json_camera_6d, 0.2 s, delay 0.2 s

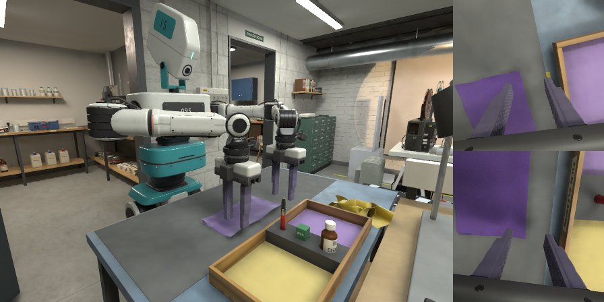R 27 186 599, 1 98 20, 66 15 -74, 52. L 198 149 762, 1 98 21, 66 15 -74, 52. Base. Camera 364, -1 -98 -20
{"right": {"position": [0.027, 0.186, 0.599], "rotation": [0.754, -0.141, 0.641, 0.656, 0.149, -0.740], "gripper": 0.052}, "left": {"position": [0.198, 0.149, 0.762], "rotation": [0.755, -0.143, 0.640, 0.655, 0.151, -0.740], "gripper": 0.052}, "base": [0.000, 0.000, 0.000]}

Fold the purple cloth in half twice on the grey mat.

{"right": {"position": [0.026, 0.185, 0.602], "rotation": [0.771, -0.142, 0.621, 0.637, 0.144, -0.757], "gripper": 0.052}, "left": {"position": [0.197, 0.149, 0.762], "rotation": [0.772, -0.139, 0.620, 0.636, 0.153, -0.757], "gripper": 0.052}, "base": [0.000, 0.000, 0.000]}
